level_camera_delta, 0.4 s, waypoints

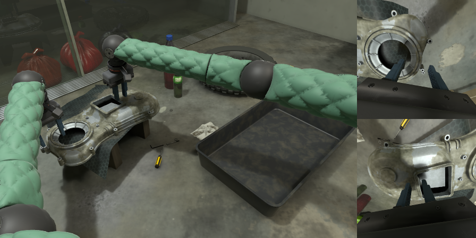R -246 602 902, -8 99 7, -68 0 -73, 28. L -449 622 685, 1 100 0, -66 0 -75, 63. Camera 870, -2 63 78, 100 3 0

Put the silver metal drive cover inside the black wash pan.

R499517498500501500500 L501554505500504500500
